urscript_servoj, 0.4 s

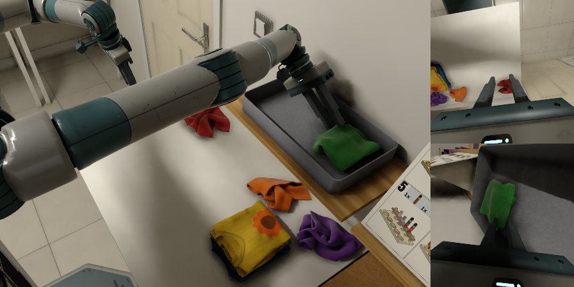R joints 91 0 -125 34 -105 87 -158, 855 -260 404, 20 -71 -67, -19 64 -74, 27. L joints 54 56 -61 135 64 -98 70, 484 274 343, 21 0 -98, 0 100 0, 40. Torso joints 939. Base. Camera 176 -716 1115, 37 58 -73, 84 -54 0
servoj([1.5965, -0.0039, -2.1870, 0.5961, -1.8362, 1.5267, -2.7611]) # right
rq_move(202) # right
servoj([0.9511, 0.9764, -1.0598, 2.3532, 1.1118, -1.7141, 1.2236]) # left
rq_move(174) # left
set_torso([0.939])
set_base([0.000, 0.000, 0.0000])

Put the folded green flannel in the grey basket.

servoj([1.6016, 0.0031, -2.1923, 0.6229, -1.8435, 1.5243, -2.7464]) # right
rq_move(253) # right
set_base([0.000, 0.000, 0.0003])
